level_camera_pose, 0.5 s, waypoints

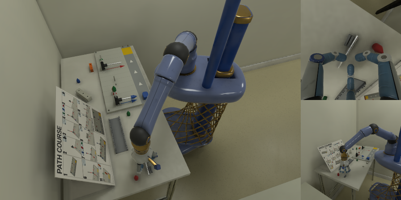R -42 845 334, 0 100 1, -97 0 -25, 24, tips 0 -20 133, 17 10 133, -18 10 133. Base. Camera 868, -1 77 64, 100 1 0
R490711334500600501403500475024t500500500i500500500m500500500 B500500500

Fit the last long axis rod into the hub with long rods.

R490718334500600501403500474024
